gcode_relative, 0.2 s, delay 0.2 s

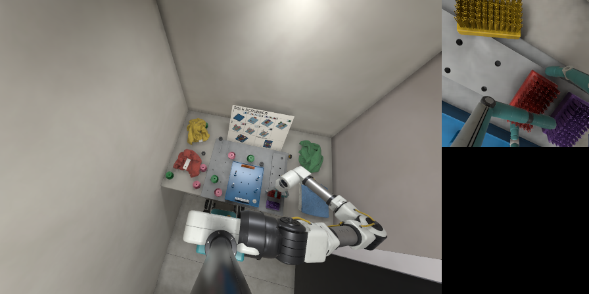R 305 -323 814, 0 -1 -100, -100 7 0, 100, tips 0 54 154, 54 30 199, -48 26 200. Base. Camera 31 -3 2035, 40 7 -91, 16 -99 -1

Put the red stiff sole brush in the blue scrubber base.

G91 G1 X0.3 Y-0.4 Z-0.1 A0.0 B0.0 C0.0 S84.0
M100 (middle) 6.5 0.1 -1.1
